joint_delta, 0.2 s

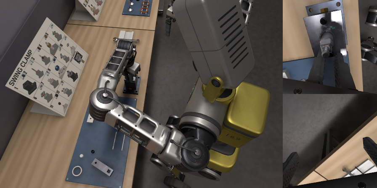R joints 0 103 20 122 -68 100 -130, 309 -360 234, 0 0 -100, 25 97 0, 110. L joints 102 1 -104 82 -76 79 -18, 421 -65 110, 0 0 -100, -100 10 0, 17. Torso joints 348. Base. Camera 108 393 898, 24 -44 -87, -90 -44 -2

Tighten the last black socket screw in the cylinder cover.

L514499484509515483795500 B500500500
